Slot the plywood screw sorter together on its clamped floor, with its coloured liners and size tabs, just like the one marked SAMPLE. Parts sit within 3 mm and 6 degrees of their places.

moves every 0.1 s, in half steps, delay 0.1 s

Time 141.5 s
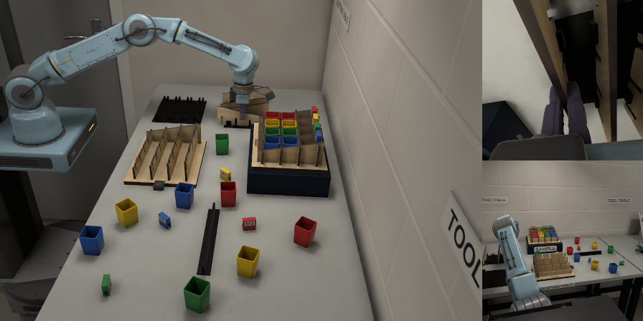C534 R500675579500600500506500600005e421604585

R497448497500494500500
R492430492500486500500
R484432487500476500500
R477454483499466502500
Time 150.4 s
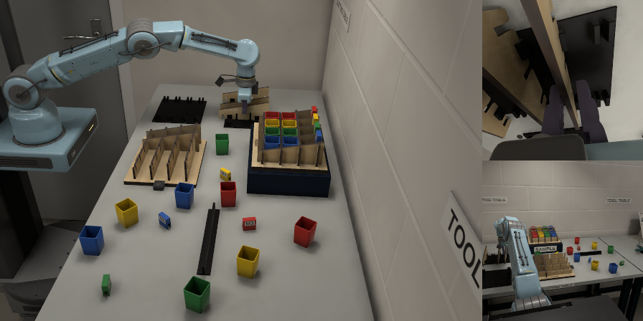C534 R502675592500600500494500400015e424608575

hold
hold
R500500500500500500485
hold
hold
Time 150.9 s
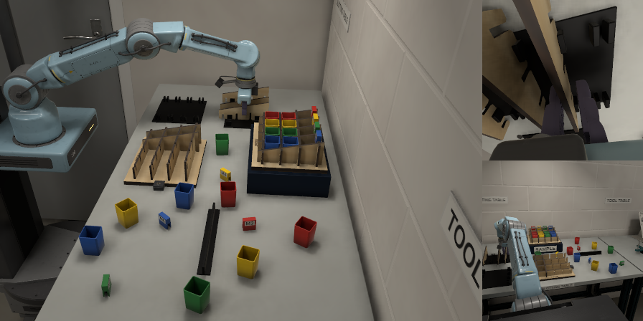C534 R502676592500600500494500400012e424608575

hold
hold
hold
R500488500
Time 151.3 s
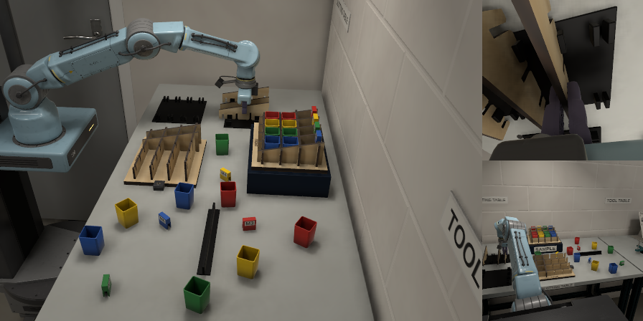C534 R502676592500600500494500400005e424608575

R500470500
R496450494
R488436486
R477434473e476448474
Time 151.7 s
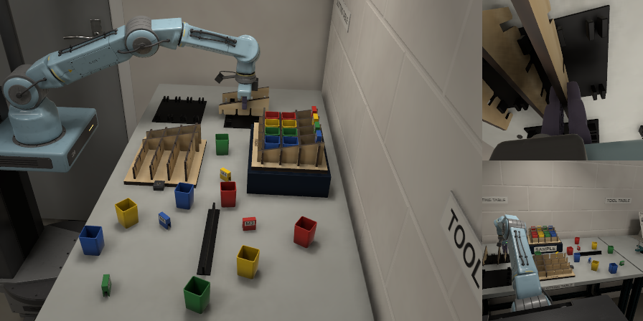C534 R501668591500600500494500400005e422603575

R463448456
R447464436
R431476418
R420482407
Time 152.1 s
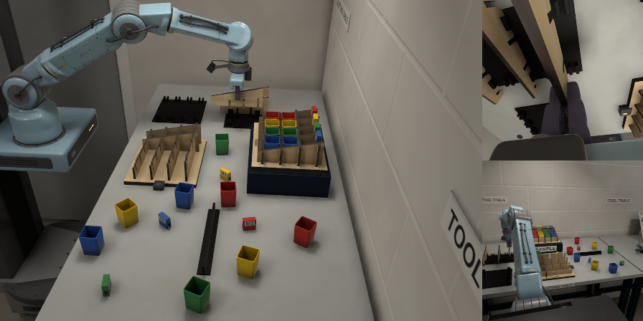C534 R492658579500600500494500400005e412587564

R419486404
R418484403
R419484404
R420486407
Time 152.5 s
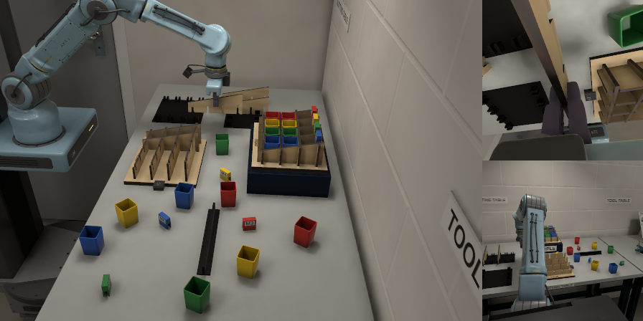C534 R474655558500600500494500400005e397572552

R418486403
R421486405
R421486405
R430492415e447476466
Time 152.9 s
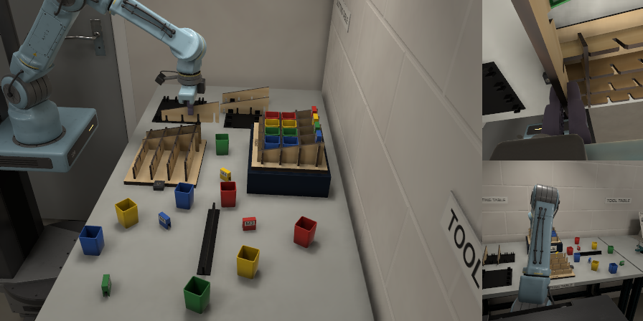C534 R457652537500600500494500400005e383564544

R443502434
R462514453
R479522473
R491522490
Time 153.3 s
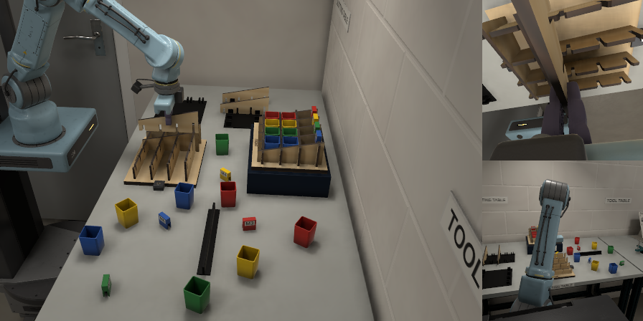C534 R446653524500600500494500400005e377562539

R497512497
hold
hold
R500510500
